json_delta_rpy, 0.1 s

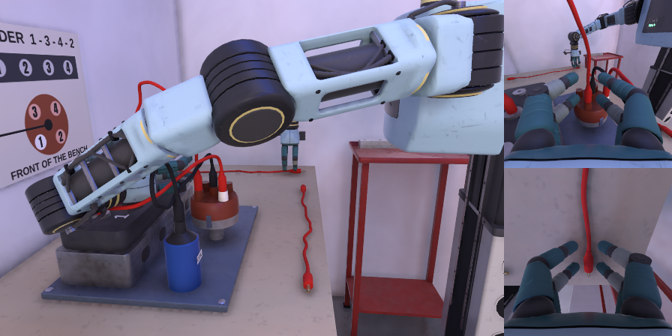R 392 -437 30, 0 0 -100, 13 -99 0, 26, tips 18 -21 131, 19 21 130, -19 21 131, -19 -21 131. L 505 179 191, -34 -94 -1, -94 34 0, 26, tips 19 21 131, 19 -21 131, -19 -21 131, -19 21 131. Base. Camera 201 746 366, 26 -93 -28, -96 -26 -2

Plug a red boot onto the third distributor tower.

{"right": {"position": {"x": -0.1, "y": -0.1, "z": -1.8}}}
